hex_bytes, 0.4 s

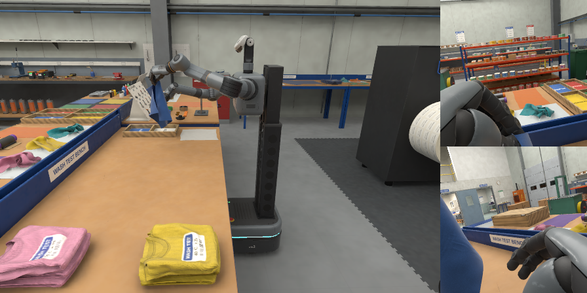R -403 394 1806, 25 55 -79, -85 -26 -45, 52, tips 17 13 124, 27 81 125, 6 81 125, -16 81 121. L -368 187 1600, -33 78 53, 94 31 13, 0, tips 15 -49 120, 24 -55 125, 6 -54 125, -13 -49 121. Base. Camera 606, 0 35 94, 100 -1 0

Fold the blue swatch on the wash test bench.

8027FE7FC8008008007558008008008008008008008008008008008007FE8068047B2810887FFF800800800800800800800800800800800800800800800
